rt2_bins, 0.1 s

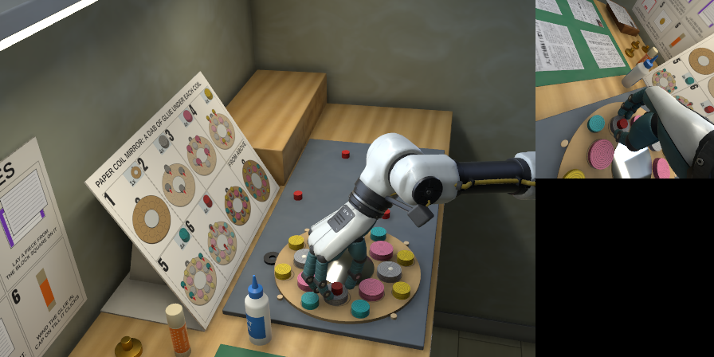R 400 -295 44, 0 0 -100, 98 22 0, 26, tips 15 26 124, 24 66 126, 6 67 125, -10 41 57, -22 41 52. Base. Camera 553 383 684, -7 -85 -53, -99 12 -7

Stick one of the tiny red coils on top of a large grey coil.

0 128 128 128 128 128 128 180 128 128 128 128 128 128 128 128 128 128 128 128 129 126 129 128 128 128
